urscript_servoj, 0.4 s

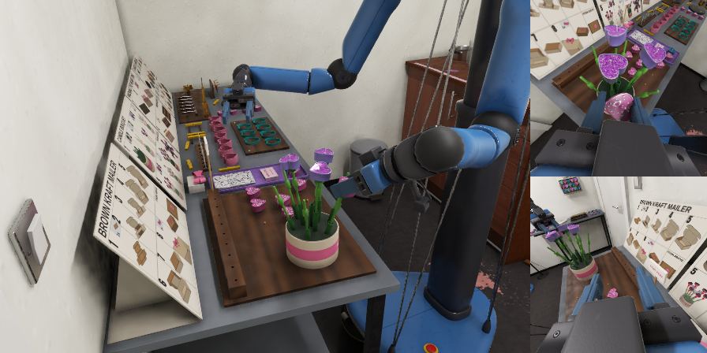R joints 27 18 79 73 -93 -83, 594 -235 260, 42 86 -29, 90 -44 0, 57. L joints 25 6 104 55 -103 -75, 503 213 236, 31 -74 -60, -92 -39 0, 42. Torso joints 839. Base. Camera 898 829 660, -30 -83 -48, -93 37 -6
servoj([0.4660, 0.3213, 1.3810, 1.2795, -1.6180, -1.4447]) # right
rq_move(101) # right
servoj([0.4303, 0.1119, 1.8104, 0.9622, -1.8028, -1.3082]) # left
rq_move(142) # left
set_torso([0.839])
set_base([0.000, 0.000, 0.0000])

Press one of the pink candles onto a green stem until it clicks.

servoj([0.4661, 0.3219, 1.3792, 1.2795, -1.6177, -1.4460]) # right
servoj([0.4324, 0.1124, 1.8132, 0.9669, -1.8046, -1.3066]) # left
rq_move(168) # left
set_base([0.000, 0.000, 0.0003])
